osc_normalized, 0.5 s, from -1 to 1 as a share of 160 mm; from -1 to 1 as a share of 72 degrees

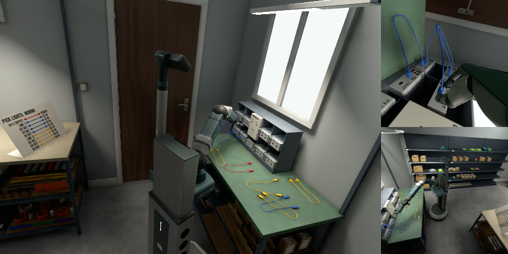R 836 239 230, 81 -32 -49, 38 93 2, 4, tips 15 32 124, 16 56 126, 7 45 63. Base. Camera -661 -653 918, 64 64 -41, 74 -67 10

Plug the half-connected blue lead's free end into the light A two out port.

[0.074, 0.025, 0.009, 0.000, 0.000, 0.000, 1.00, 0.000, 0.000, 0.000, 0.000, 0.000, 0.000, 0.000, 0.000, 0.000, 0.000, 0.000, 0.000]
